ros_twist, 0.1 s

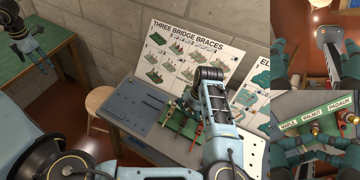R 498 -370 946, 0 0 -100, -36 -93 0, 2, tips 19 -9 109, 19 9 109, -19 6 108, -19 -6 108. L 318 250 1047, 0 0 -100, 0 -100 0, 112, tips 19 66 131, 19 -66 131, -19 -66 131, -19 66 131. Base. Camera 93 -344 1553, 51 29 -81, 52 -86 2

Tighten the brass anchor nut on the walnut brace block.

right_twist: {linear: {x: 0.000, y: 0.000, z: 0.000}, angular: {x: 0.00, y: 0.00, z: 0.00}}
right_gripper: {position: 0.009}
right_thumb: {thumb_x: 0.000, thumb_y: -0.011, thumb_z: -0.001}
right_index: {index_x: 0.000, index_y: 0.011, index_z: 0.000}
right_middle: {middle_x: 0.000, middle_y: 0.011, middle_z: 0.001}
right_ring: {ring_x: 0.000, ring_y: -0.011, ring_z: 0.001}
left_twist: {linear: {x: 0.000, y: 0.000, z: 0.000}, angular: {x: 0.00, y: 0.00, z: 0.00}}
left_gripper: {position: 0.112}
left_thumb: {thumb_x: 0.000, thumb_y: 0.000, thumb_z: 0.000}
left_index: {index_x: 0.000, index_y: 0.000, index_z: 0.000}
left_middle: {middle_x: 0.000, middle_y: 0.000, middle_z: 0.000}
left_ring: {ring_x: 0.000, ring_y: 0.000, ring_z: 0.000}
cmd_vel: {linear: {x: 0.000, y: 0.000}, angular: {z: 0.00}}
